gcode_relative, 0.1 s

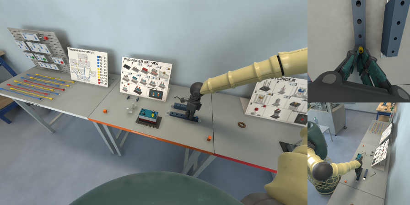R 630 -313 46, 1 -1 -100, 73 -68 1, 12. Base. Head -6 45. Camera 131 -9 705, 70 -7 -71, -11 -99 0

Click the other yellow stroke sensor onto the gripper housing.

G91 G1 X0.0 Y0.0 Z0.0 A0.0 B0.0 C0.0 S0.0
